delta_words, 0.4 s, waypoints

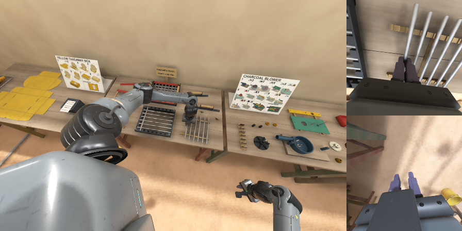R 414 835 -39, 0 100 0, 37 0 -93, 24. L 115 842 406, 1 100 1, 98 -1 -22, 9. Base. Head 68 60. Camera 1709, 0 87 50, 100 0 0

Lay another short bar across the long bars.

R away 1 tipaway 0 L left 28 up 37 away 5 tipnear 1 tipleft 1 close 9 B500500500
